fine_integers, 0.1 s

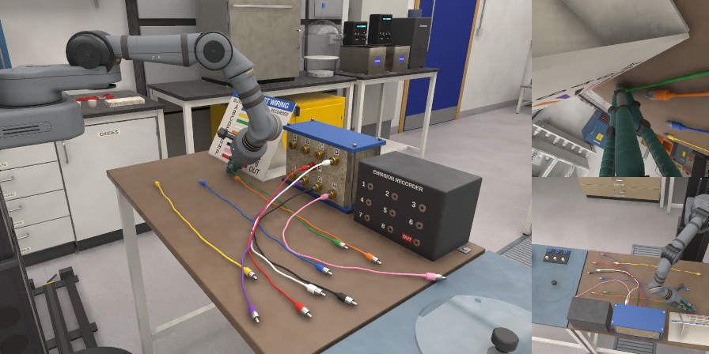R 596 -2 22, 6 76 -64, -5 -64 -77, 15. Base. Camera 2 -1072 473, 53 77 -37, 82 -57 0
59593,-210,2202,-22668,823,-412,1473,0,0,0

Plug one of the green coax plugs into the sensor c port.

59582,-200,2115,-22696,826,-413,0,0,-5,0
